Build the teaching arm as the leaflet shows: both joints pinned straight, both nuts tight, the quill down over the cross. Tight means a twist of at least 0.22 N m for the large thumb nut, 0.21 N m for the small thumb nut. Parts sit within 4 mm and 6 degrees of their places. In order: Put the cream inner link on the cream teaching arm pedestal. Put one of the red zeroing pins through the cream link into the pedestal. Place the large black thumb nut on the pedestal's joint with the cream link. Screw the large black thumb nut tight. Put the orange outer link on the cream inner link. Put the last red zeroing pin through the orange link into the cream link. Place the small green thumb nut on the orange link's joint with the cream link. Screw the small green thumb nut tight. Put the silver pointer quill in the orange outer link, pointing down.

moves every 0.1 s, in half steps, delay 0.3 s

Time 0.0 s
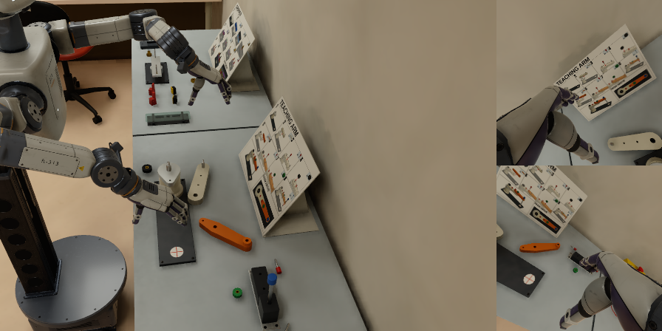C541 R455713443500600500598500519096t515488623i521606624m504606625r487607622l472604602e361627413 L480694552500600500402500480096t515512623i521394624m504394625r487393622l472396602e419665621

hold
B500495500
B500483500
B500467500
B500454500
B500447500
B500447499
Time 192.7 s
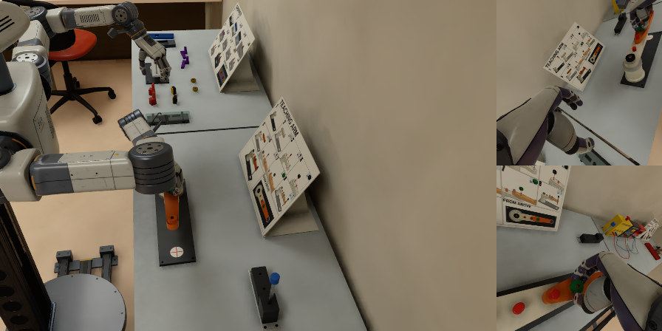C541 R454737495500600501583500444017t510530623i526561625m504563625r490543556l478542551e455664434 L426703604500600500409500540065t515493625i524413626m507413626r490459566l478461560e325671624

R501500504500548500500e499498532
R504500505500528500500
R504500505500510500500t518533485i495480492
hold
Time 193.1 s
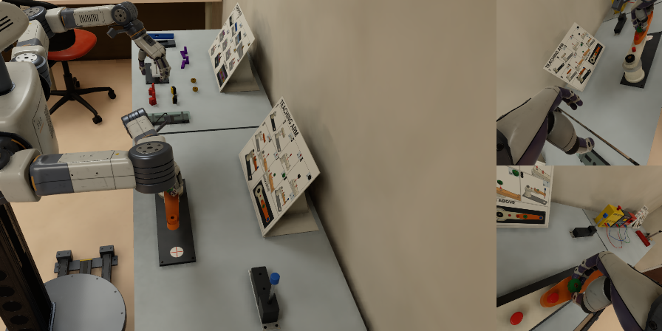C541 R453737494500600501574501433017t512530624i526563625m507561625r490543556l478542551e455665436 L426703604500600500409500540065t515493625i524413626m507413626r490459566l478461560e325671624

hold
Rt511517495i496490497m499492497
Rt499500500i499500500m500499500
Rt500498500i500502500m500502500
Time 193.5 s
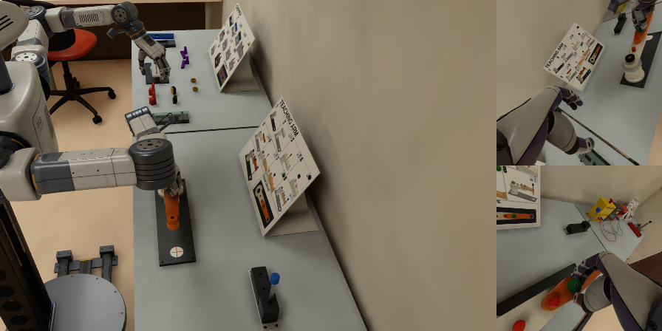C541 R453737494500600500566500425016t510530623i526562625m507561625r490543556l478542551e455665439 L426703604500600500409500540065t515493625i524413626m507413626r490459566l478461560e325670624

Rt501496500i501504500m500504500
Rt504491500i500510499m500510499r500499502l500499501
Rt506491501i499508500m499510500r500497503l501498505
Rt504495501i498505500m499506500r500499505l500499504
Rt503500500i498501500r500499503l500499503
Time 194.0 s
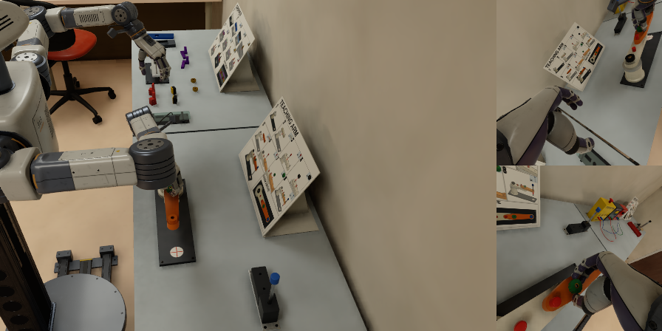C541 R454737495500600500566500425024t509526624i527566625m507565625r490543556l478541551e455665439 L426703604500600500409500540065t515493625i524413626m507413626r490459566l478461560e325670624

Rm500499500r500500502l500499504
Rt501501500r500500502l501499504
R500490500r500500502e498482501
R500474500r500500502e495458504
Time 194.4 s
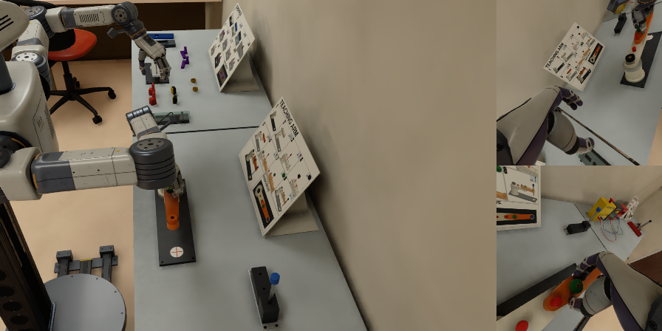C541 R454737495500600501566500425038t514520624i525573625m506573625r490541560l478540555e455665439 L426703604500600500409500540065t515493625i524413626m507413626r490459566l478461560e325670624

R498454501r500500502l500500501e492444500
R498438499r500500502e487430498
R498446499r500500502e485434498
R500472500
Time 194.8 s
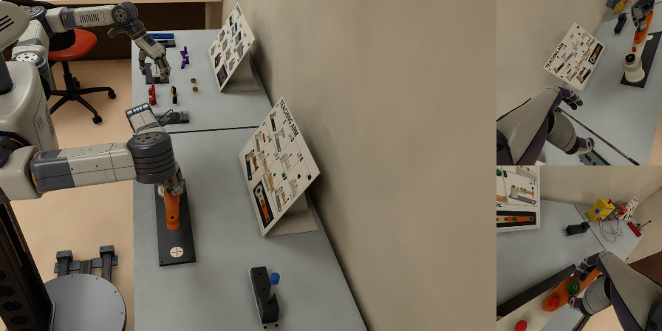C541 R454733495500600501566500425037t515521624i524573625m506572625r490541563l479539559e454660439 L427703604500600500409500540065t515493625i524413626m507413626r490459566l478461560e325671624

Rr500499501
hold
hold
hold
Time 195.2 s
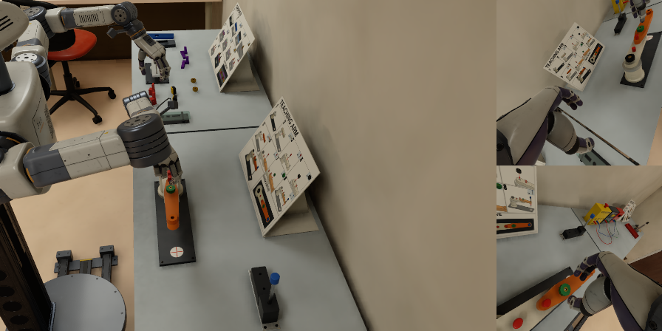C541 R453724495500600501566500425037t515521624i524573625m506572625r490541565l478539559e452649439 L426703604500600500409500540065t515493625i524413626m507413626r490459566l478461560e325671624

R526498474500484500500t500495500i500505500m500505500
R553498447500470500500
R564498434500464500500
R563498432500462500500t500499500e486488402
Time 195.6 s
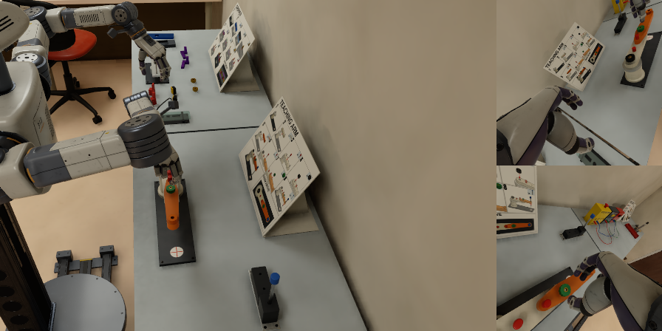C541 R454724495500600501567500426037t515521624i524573625m506572625r490540566l478539559e452649439 L426703604500600500409500540065t515493625i524413626m507413626r490459566l478461560e325671624

R562496434502462499500e479490398
R560494435500464500500e474496397
R558494435500464500500e469502401
R561492437500464500500e464504404
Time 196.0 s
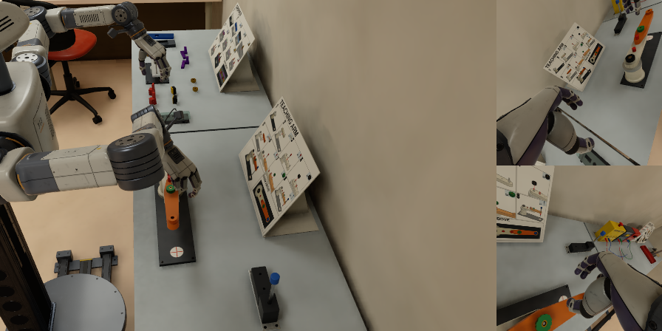C541 R468724481500600501584501446046t515516624i524578625m507577625r490540566l478539559e451647420 L427703604500600500409500540065t515493625i524413626m507413626r490459566l478461560e325671624

R561494437499464498500e462510411
R559496437499464498500e459514416
R557496438502464499500e457516423
R556498436502464499500e458520433
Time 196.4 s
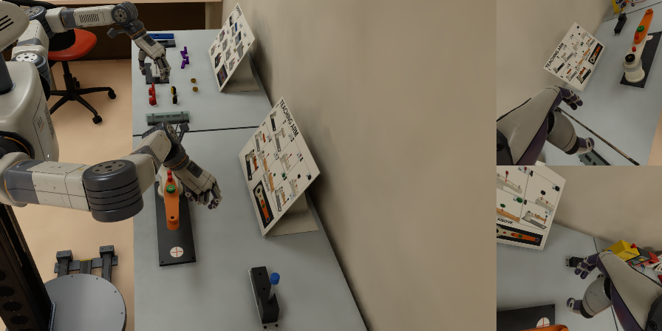C541 R481723467499600500596501471046t515516624i524578625m507577625r490540566l478539559e445647398 L426703604500600500409500540065t515493625i524413626m507413626r490459566l478461560e325671624

R558500435499462498500e460520441
R559500437499462498500e466518454
R559498439500464500500
R561496438500464500500
